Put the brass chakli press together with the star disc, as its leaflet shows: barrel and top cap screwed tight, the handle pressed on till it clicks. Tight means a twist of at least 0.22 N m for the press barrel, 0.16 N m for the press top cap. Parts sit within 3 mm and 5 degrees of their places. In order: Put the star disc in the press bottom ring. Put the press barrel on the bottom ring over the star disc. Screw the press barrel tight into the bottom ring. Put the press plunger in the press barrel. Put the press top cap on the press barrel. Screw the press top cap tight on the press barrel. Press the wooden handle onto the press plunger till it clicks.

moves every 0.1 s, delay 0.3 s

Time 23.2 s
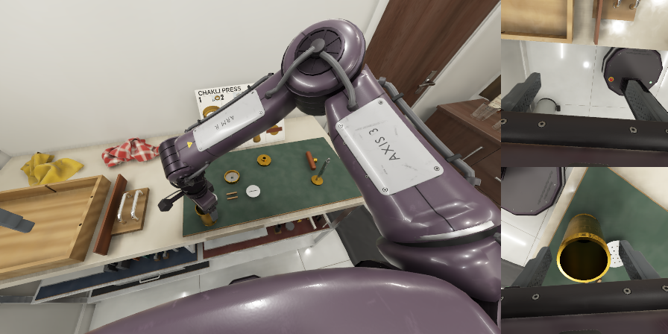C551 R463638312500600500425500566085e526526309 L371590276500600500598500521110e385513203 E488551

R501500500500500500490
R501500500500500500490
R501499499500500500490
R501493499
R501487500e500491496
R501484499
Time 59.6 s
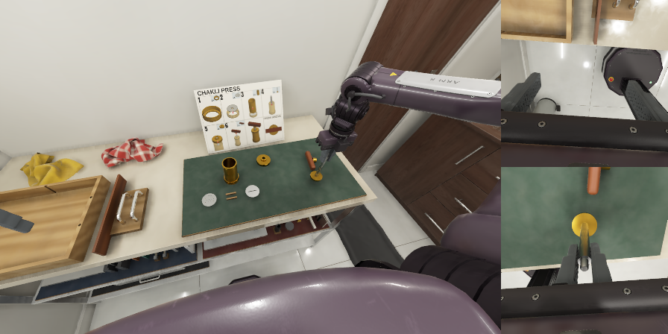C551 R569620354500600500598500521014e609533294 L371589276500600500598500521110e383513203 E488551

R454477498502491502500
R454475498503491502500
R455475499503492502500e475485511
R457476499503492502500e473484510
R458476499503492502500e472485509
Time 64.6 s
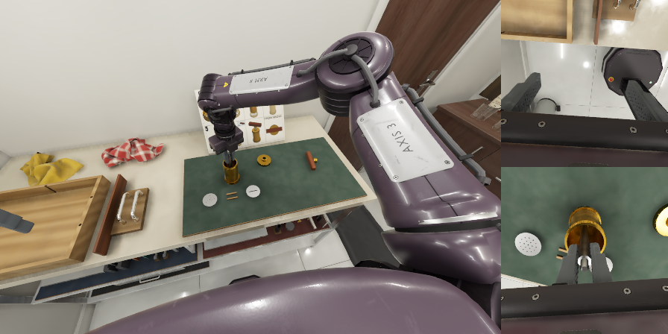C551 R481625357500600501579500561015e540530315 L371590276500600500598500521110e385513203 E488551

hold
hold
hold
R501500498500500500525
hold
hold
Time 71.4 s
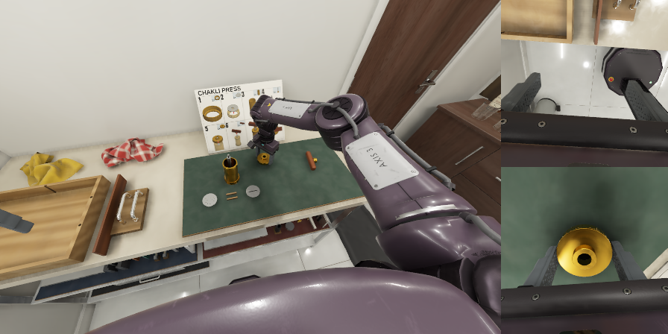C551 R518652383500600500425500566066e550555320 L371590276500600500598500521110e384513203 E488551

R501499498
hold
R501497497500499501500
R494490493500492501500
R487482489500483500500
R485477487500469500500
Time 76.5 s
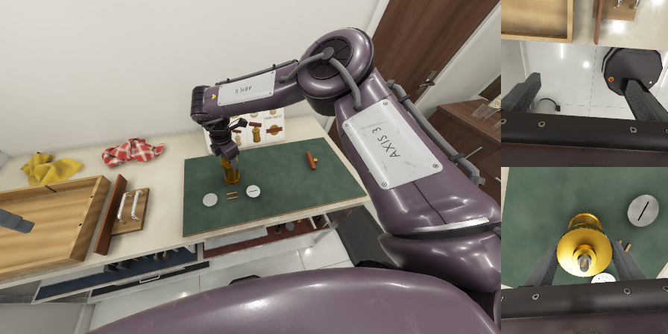C551 R480628357508599507564500423066e533529313 L371590276500600500598500521110e385513203 E488551

R502501498497500504500
R502501499497500504500
R502501499497500503500
R501502498
R501501498500504501500
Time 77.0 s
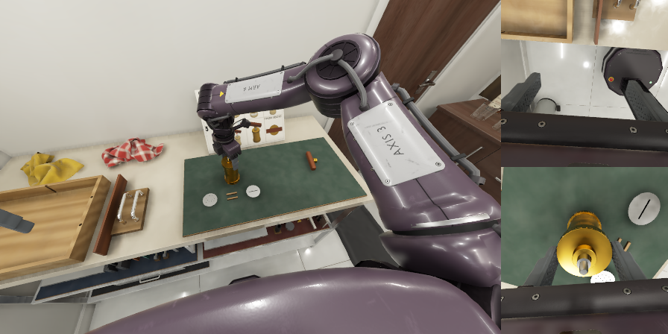C551 R481629358503600503564500423066e537530315 L371590276500600500598500521110e385513203 E488551

R501502498500524501500
R501502498500546501500
R501503498500557501500
R501503498500558501500e501515504
R502503498500558500500
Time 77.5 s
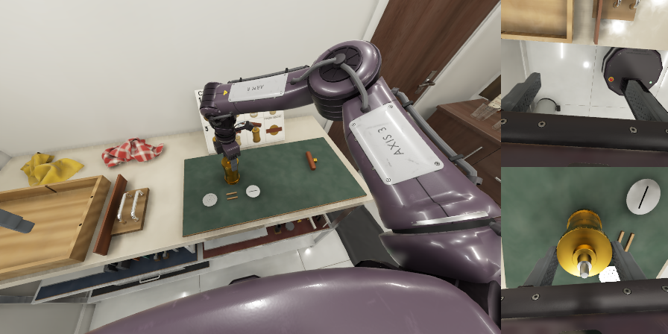C551 R481630358501600500542500409066e538532316 L371590276500600500598500521110e385513203 E488551

R502503497500559500500
R502503497500559500500e499508501
R501503497500558500500e496501499
R501503496500558500500e497504500
R501503496500558500500e497504500
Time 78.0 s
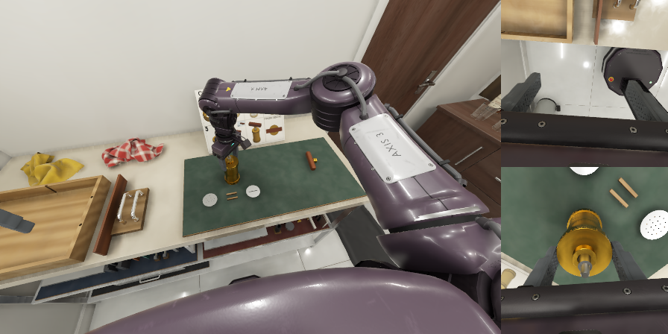C551 R481630358500600500437500423066e541540318 L371590276500600500598500521110e384513203 E488551

R501503497500558500500e496501499
R501503497500558500500e496505500
R500503497500558500500e497505500
R500503497499558501500e495500499
R500503497500558501500e494500499
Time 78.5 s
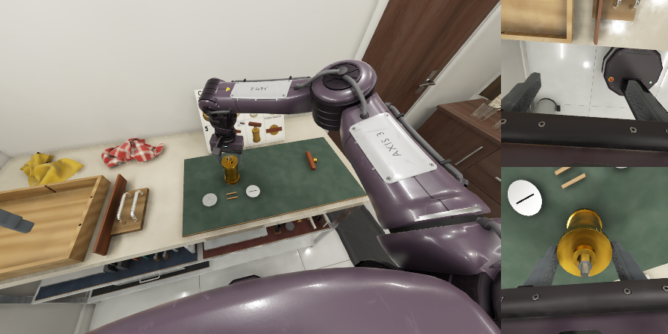C551 R481630358500600501403500523066e541539318 L371590276500600500598500521110e384513203 E488551

R499503497500558501500e496504500
R499503498500558501500e496504500
R499503498500558501500e497504500
R499503498500558501500e499506501
R499503498500558501500e498506501
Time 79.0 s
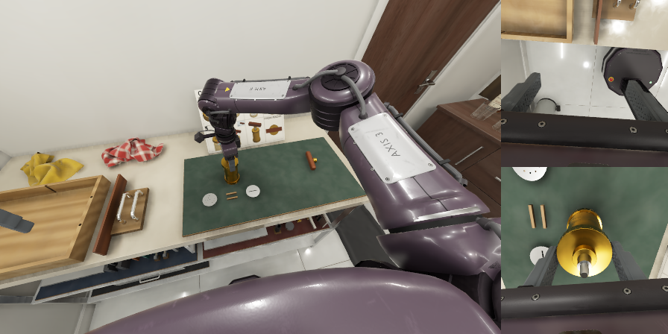C551 R481630358500600500477500597066e540539318 L371590276500600500598500521110e384513203 E488551

R500503498500559501500e497502500
R500503499501559500500e498504500
R500503499501558500500e497505500
R500503499500554501500
R500503499500533500500
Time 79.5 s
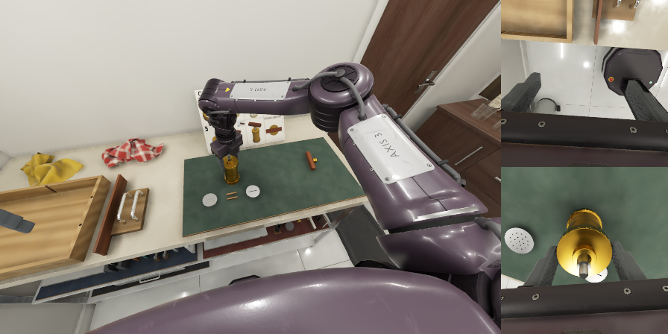C551 R480630358500600500578500563066e540540318 L371590276500600500598500521110e384514203 E488551

R500503499500511500500
hold
hold
R500504499500500500514
hold
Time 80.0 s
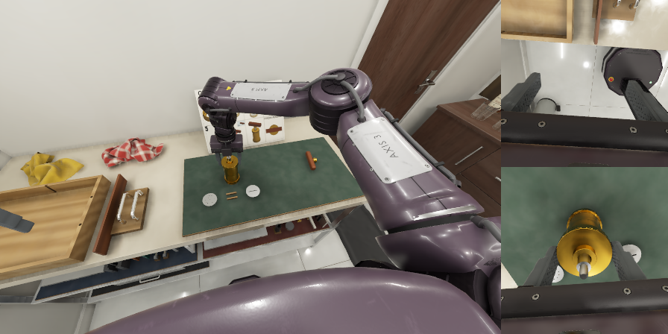C551 R480630358500600500600500505066e540542319 L371589276500600500598500521110e384513204 E488551

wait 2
R501503499
hold
R502498498501496500500
R502497497501476500500e496492498
R502497497500454500500
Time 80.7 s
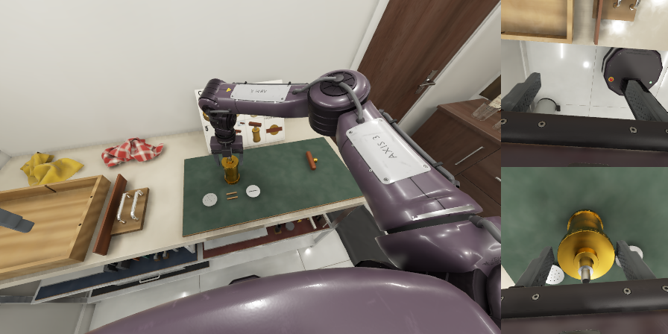C551 R480631358500600500600500505080e541543318 L371590276500600500598500521110e385513203 E488551

R501497498500444500500
R501498499500442500500e493485495
R502498500500442500500
R503498499500443500500
R503498498500443500500e492486494
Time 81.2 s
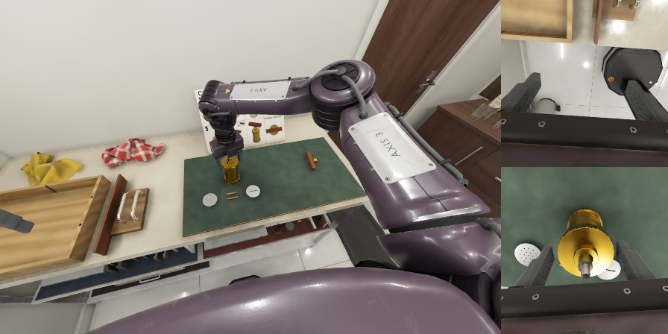C551 R480631357500600500580500560080e540538318 L371590276500600500598500521110e384513203 E488551

R502499499500443500500e493490495
R501499499500443500500e495498498
R501500499500442500500e497502500
R502500499500442500500e497502500
R502499499500443500500e497501499
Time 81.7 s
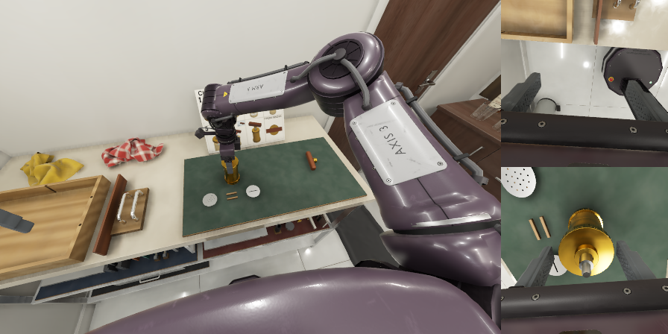C551 R481630357500600500481500598080e538530315 L371590276500600500598500521110e385513203 E488551

R502499499500443500500e497501499
R501499499500442500500e497503500
R501499499500442500500e498502500
R501499499500443500500e499502500
R502499499500443500500e497502500
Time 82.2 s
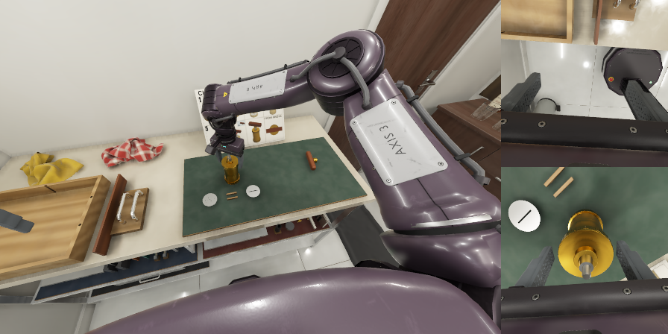C551 R481630357500600500404500527080e538529315 L371590276500600500598500521110e385513203 E488551

R502500499500442500500e497500499
R501500499500442500500e497503500
R501499499500443500500e498503500
R501499499500443500500e497500499
R502499499500446500460e496500499
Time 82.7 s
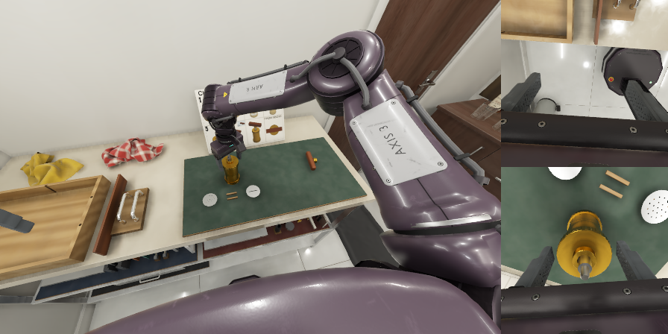C551 R481630357501600500434500425080e538529315 L371590276500600500598500521110e385513203 E488551

R501499498500467500460
R501499499500489500460
hold
R502500499
R502500499500501500460
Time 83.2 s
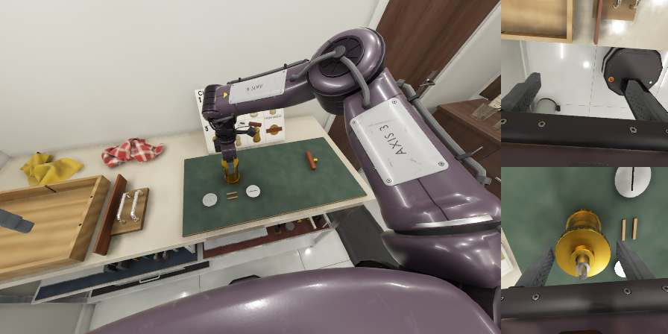C551 R481630357500600500522500403080e537529314 L371590276500600500598500521110e385513203 E488551

R502500498500500500490
R502500497500500500490
R502500497500504500490
R502501498500525501500e503515506
R502502498500547501500
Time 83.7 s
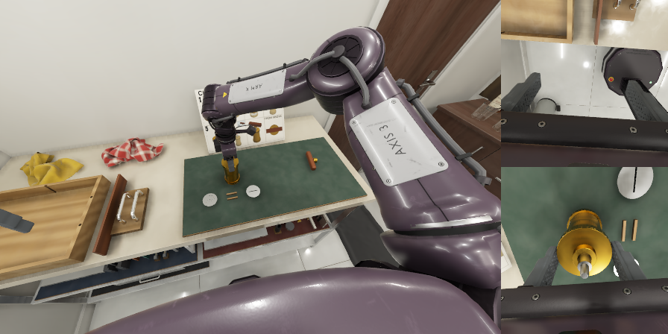C551 R481630357501600500524500403066e537528314 L371590276500600500598500521110e385513203 E488551

R502503498499557500500
R502504498499559500500
R502504497500558500500
R502504497500558500500e500515503
R502504497499559500500e498509501
